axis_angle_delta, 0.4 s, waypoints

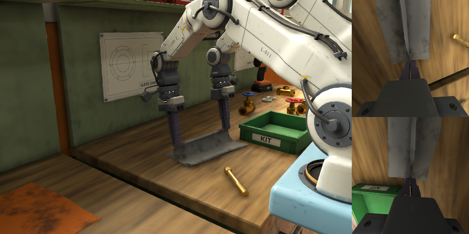R 700 -228 907, -21 5 -98, 96 -20 -21, 3. L 742 5 906, -22 5 -98, -95 20 22, 3. Camera 245 647 1237, 59 -75 -29, -79 -62 1

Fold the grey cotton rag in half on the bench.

right position: 3.0 -0.7 -2.3; rotation: 0.17 0.99 0.01 2.2; gripper: 0.5
left position: 3.0 -0.6 -2.3; rotation: 0.23 0.97 -0.02 2.1; gripper: 0.5
